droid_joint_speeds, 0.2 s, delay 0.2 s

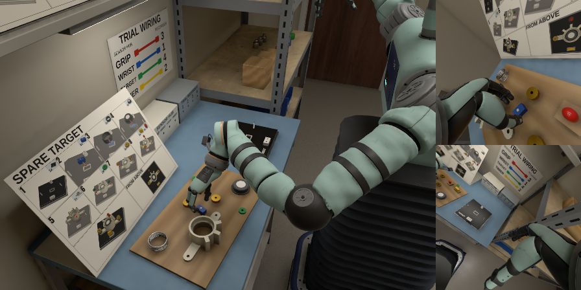R joints 120 83 -54 132 -104 134 -135, 267 -182 434, -34 7 -94, 92 -19 -34, 81, tips 13 -10 103, 18 89 104, 3 90 105. L joints 45 49 -43 96 75 -132 156, 516 329 45, 0 0 -100, -38 -93 0, 32, tips 12 -17 105, 20 -61 106, 5 -62 105. Torso joints 255. Base. Camera 274 894 712, 26 -75 -61, -95 -32 0

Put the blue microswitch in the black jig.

[0.00, 0.00, 0.00, 0.00, 0.00, 0.00, 0.00, 0.00, 0.000, 0.000, 0.000, 0.000, 0.000, 0.000, 0.000, 0.000, 0.000, -0.02, -0.04, -0.04, -0.07, -0.11, 0.12, -0.06, 0.60, 0.000, 0.000, 0.000, 0.000, 0.000, 0.000, 0.000, 0.000, 0.000, 0.000, 0.000, 0.000, 0.00]
